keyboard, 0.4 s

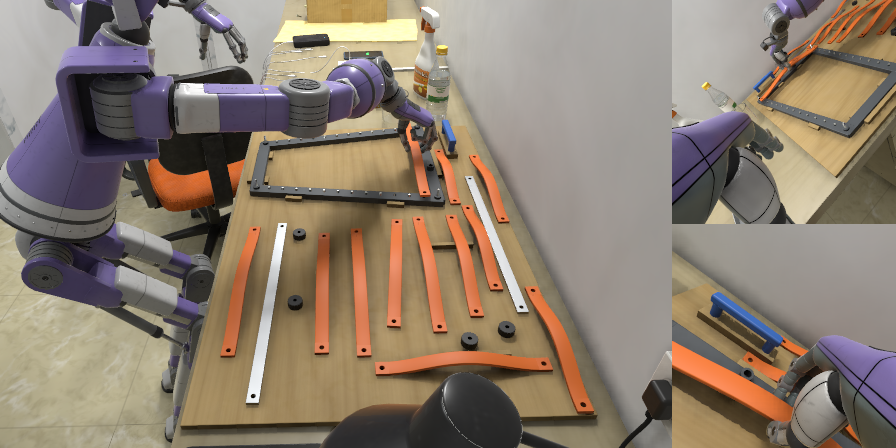R 181 644 1156, 1 100 0, 100 -1 2, 19, tips 15 30 124, 24 64 125, 6 65 125, -10 36 62. L -334 494 1424, 0 100 0, -96 0 29, 96, tips 15 12 123, 21 -106 124, 4 -106 125, -13 -107 122. Base. Camera 1479, -2 61 79, 100 3 0

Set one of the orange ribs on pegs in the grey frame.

R> f7 x15
